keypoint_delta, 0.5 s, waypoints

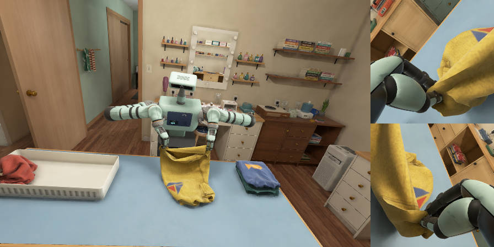R -68 516 813, -2 100 3, 64 3 -77, 0, tips 14 37 103, 18 47 106, 4 41 103. L 195 515 836, 0 100 5, 1 -5 100, 0, tips 13 -40 103, 19 -47 107, 2 -43 104. Base. Camera 1514, 5 41 91, 99 -11 0

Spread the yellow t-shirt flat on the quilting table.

R506555526481496522481500522t505533477i498472484m500491494 L498556521499495530499500531t506466476i495533481m502511493
